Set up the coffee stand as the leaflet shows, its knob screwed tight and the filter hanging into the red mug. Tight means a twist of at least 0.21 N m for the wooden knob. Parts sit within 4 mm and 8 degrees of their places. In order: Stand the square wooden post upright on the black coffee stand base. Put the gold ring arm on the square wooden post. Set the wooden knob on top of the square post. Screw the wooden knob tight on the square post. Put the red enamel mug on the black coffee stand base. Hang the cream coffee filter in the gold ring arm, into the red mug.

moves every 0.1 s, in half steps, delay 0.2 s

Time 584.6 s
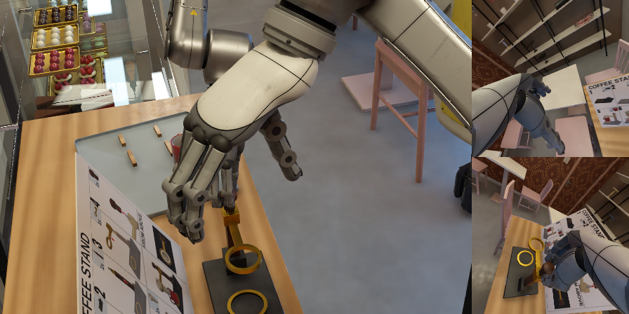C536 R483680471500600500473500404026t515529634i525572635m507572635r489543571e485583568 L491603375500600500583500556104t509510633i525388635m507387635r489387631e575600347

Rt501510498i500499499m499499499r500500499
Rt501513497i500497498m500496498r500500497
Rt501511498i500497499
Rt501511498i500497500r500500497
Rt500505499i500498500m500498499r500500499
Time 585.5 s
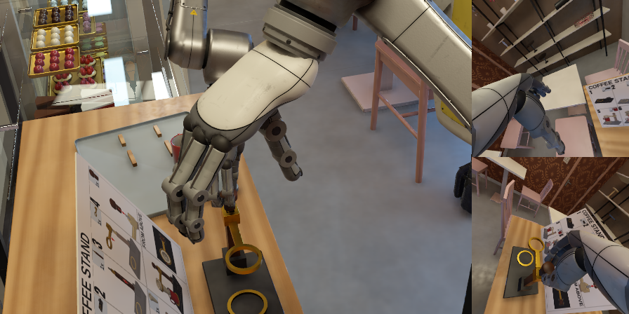C536 R483680471500600500473500404026t515530634i525571635m506571635r489543569e485583568 L491603374500600500583500556104t509510633i525388635m507387635r489387631e575600347

Rt500499500
Rt500498500i500502500m500503500
Rt500498499
hold
Rt500498500i500501500m500501500
Ri500502500m501502500r500500501
Rt500498501
Ri500502500
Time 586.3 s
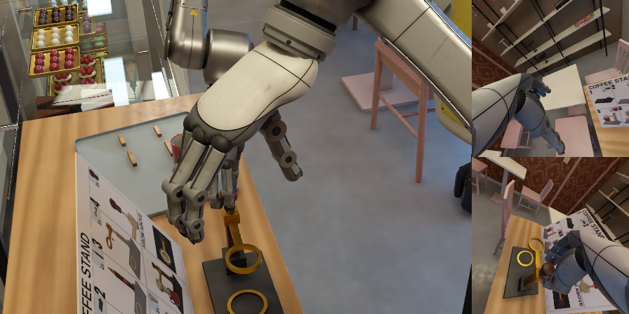C536 R483680471500600500473500404035t514525634i526576635m507577635r489544571e485583568 L491603375500600500583500556104t509510633i525388635m507387635r489387631e575600347

hold
Rt501503500i500498500m500498500
Rt501505500i500497501m500496501
Rt501505500i500497501
Rt501504500i500496500m500496500
Rt500501500i500498500m500499500
Rt500506499i500496499m500497499r500500499
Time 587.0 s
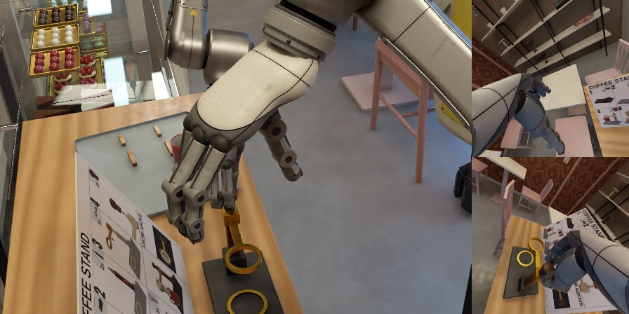C536 R483680471500600500473500404028t515529634i526573636m507573636r489544571e485583568 L491603375500600500583500556104t509510633i525388635m507387635r489387631e575600347

Rt501515496i499493498m499494498r500500497
Rt502523492i499489496m499490495
Rt502522492m499491496r500500497
Rt502522493i498489497m500490497r500500497
Rt502522493m500490497r500500497
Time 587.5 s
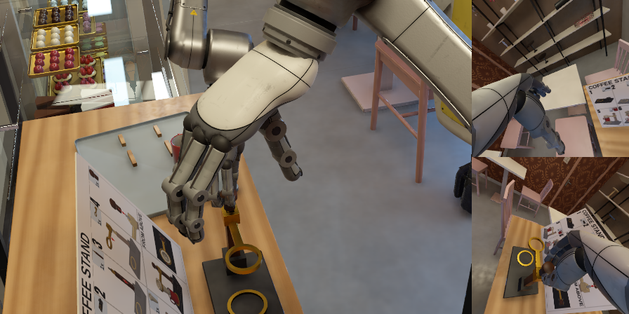C536 R483680471500600500473500404022t516532634i526569635m506570634r489544568e485583568 L491603375500600500583500556104t509510633i525388635m507387635r489387631e575600347

Rt502522493i498489497r500500497
Rt501522493i499490497r500501497
Rt501511497i499495498m500495498r500500499
Rt500501500i499500500m500500501r500500502
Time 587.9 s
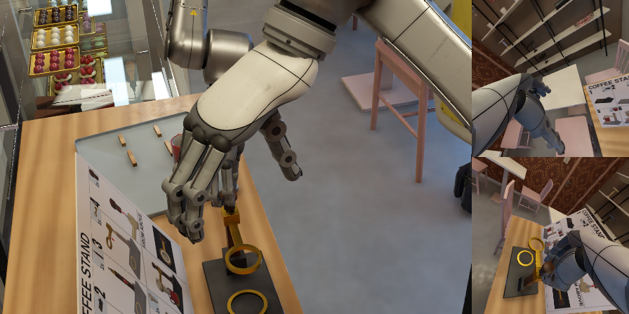C536 R483680471500600500473500404021t516532634i525569635m506570635r489544564e485583568 L491603375500600500583500556104t509510633i525388635m507387635r489387631e575600347

Rt500499500i500501500m500501500
Ri500501500
Rt500500499i500501500m500501500
Ri500501500m500501500
Rt499496500i500505500m500505500
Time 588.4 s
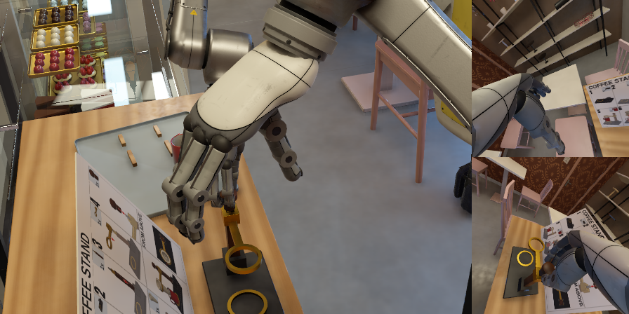C536 R483680471500600500473500404026t515529634i525571635m506571635r489544566e485583568 L491603374500600500583500556104t509510633i525388635m507387635r489387631e575600347

Rt499495500m500505500r500500503
Ri500504500r500500504
Rt500498500r500500504
hold
Ri500501500r500500502
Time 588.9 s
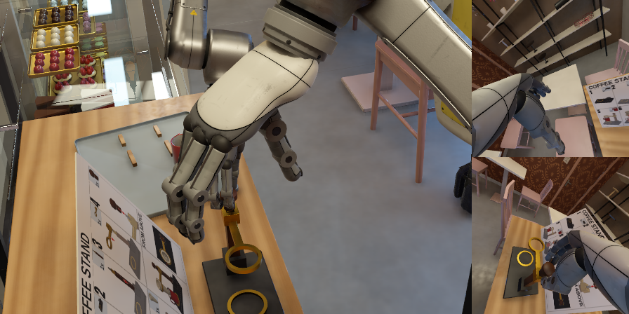C536 R483680471500600500473500404036t514524634i525576635m506576635r489544570e485583568 L491603374500600500583500556104t509510633i525388635m507387635r489387631e575600347

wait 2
Rt500503500i500497500m500497500
Rt501504500i500496500m500495500
hold
Rt500503500i500496500m500495500
Rt500502500i500496500
